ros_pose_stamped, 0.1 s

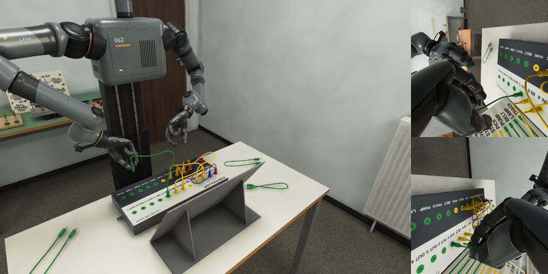R 300 -154 211, 60 22 -77, -42 91 -7, 4, tips 17 35 124, 24 56 125, 6 55 125, -14 43 56. L 311 67 242, 70 -23 -68, 32 95 0, 25, tips 17 -26 124, 25 -68 125, 6 -67 124, -13 -41 67. Base. Camera 1104 -448 763, -68 57 -46, 63 77 2
right_pose: {position: {x: 0.3001, y: -0.1544, z: 0.2114}, orientation: {x: -0.212, y: 0.917, z: 0.041, w: 0.336}}
right_gripper: {position: 0.0040}
right_thumb: {thumb_x: 0.0169, thumb_y: 0.0351, thumb_z: 0.1239}
right_index: {index_x: 0.0243, index_y: 0.0559, index_z: 0.1246}
right_middle: {middle_x: 0.0056, middle_y: 0.0555, middle_z: 0.1251}
right_ring: {ring_x: -0.0136, ring_y: 0.0429, ring_z: 0.0560}
left_pose: {position: {x: 0.3111, y: 0.0666, z: 0.2419}, orientation: {x: 0.146, y: 0.904, z: -0.065, w: 0.397}}
left_gripper: {position: 0.0248}
left_thumb: {thumb_x: 0.0169, thumb_y: -0.0262, thumb_z: 0.1236}
left_index: {index_x: 0.0254, index_y: -0.0675, index_z: 0.1247}
left_middle: {middle_x: 0.0056, middle_y: -0.0673, middle_z: 0.1244}
left_ring: {ring_x: -0.0131, ring_y: -0.0406, ring_z: 0.0668}
base: {forward: 0.0000, left: 0.0000, turn_left: 0.000}

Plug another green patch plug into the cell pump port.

right_pose: {position: {x: 0.2969, y: -0.1359, z: 0.2011}, orientation: {x: -0.240, y: 0.912, z: 0.044, w: 0.331}}
right_gripper: {position: 0.0000}
right_thumb: {thumb_x: 0.0174, thumb_y: 0.0448, thumb_z: 0.1211}
right_index: {index_x: 0.0243, index_y: 0.0528, index_z: 0.1236}
right_middle: {middle_x: 0.0056, middle_y: 0.0478, middle_z: 0.1214}
right_ring: {ring_x: -0.0134, ring_y: 0.0425, ring_z: 0.0564}
left_pose: {position: {x: 0.3046, y: 0.0751, z: 0.2442}, orientation: {x: 0.160, y: 0.899, z: -0.073, w: 0.400}}
left_gripper: {position: 0.0250}
left_thumb: {thumb_x: 0.0167, thumb_y: -0.0258, thumb_z: 0.1234}
left_index: {index_x: 0.0250, index_y: -0.0677, index_z: 0.1248}
left_middle: {middle_x: 0.0056, middle_y: -0.0676, middle_z: 0.1245}
left_ring: {ring_x: -0.0131, ring_y: -0.0406, ring_z: 0.0674}
base: {forward: 0.0001, left: 0.0000, turn_left: 0.000}
